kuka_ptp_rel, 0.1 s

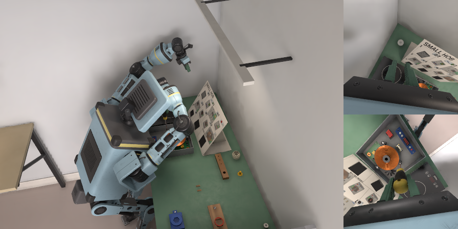R joints 147 -3 -78 86 112 -102 -133, 392 93 242, 1 0 -100, -72 69 -1, 31. L joints 152 25 -84 49 91 -105 25, 663 270 352, 29 -1 -96, 0 -100 1, 22. Torso joints 306. Base. Camera -68 -1159 1454, 28 67 -68, 89 -44 -8

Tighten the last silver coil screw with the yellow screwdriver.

R: PTP_REL {A1 -0.03, A2 0.04, A3 0.00, A4 0.00, A5 -0.03, A6 -0.02, A7 -0.05}
R: GRIP(21.6)
